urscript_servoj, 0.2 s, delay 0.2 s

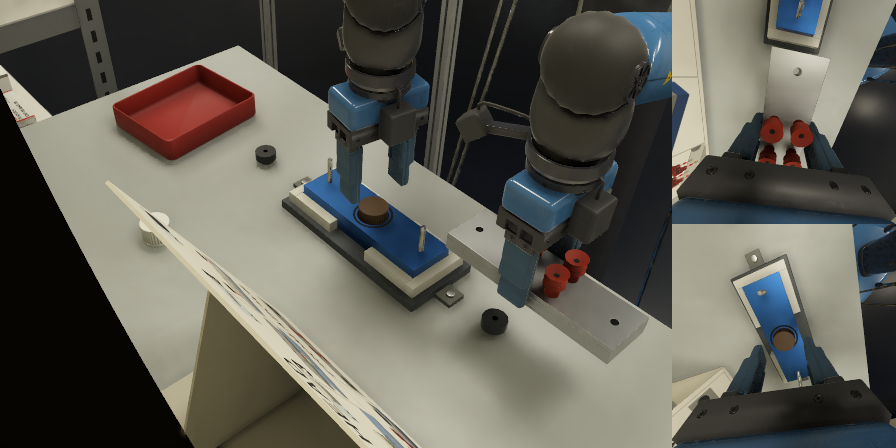R joints -32 12 92 0 -103 -46, 444 10 90, 0 0 -100, -98 22 0, 54. L joints 2 3 106 0 -109 86, 447 227 107, 0 0 -100, -100 4 0, 56. Torso joints 819. Base. Camera 920 455 608, -51 -54 -67, -73 68 1
servoj([-0.5545, 0.2065, 1.5982, 0.0027, -1.8049, -0.7971]) # right
rq_move(110) # right
servoj([0.0327, 0.0502, 1.8520, 0.0016, -1.9061, 1.4962]) # left
rq_move(103) # left
set_torso([0.819])
set_base([0.000, 0.000, 0.0000])

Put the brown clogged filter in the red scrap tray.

servoj([-0.5612, 0.1972, 1.5528, -0.0041, -1.7470, -0.7916]) # right
rq_move(118) # right
servoj([0.0315, 0.0499, 1.8575, 0.0004, -1.9107, 1.4970]) # left
rq_move(131) # left
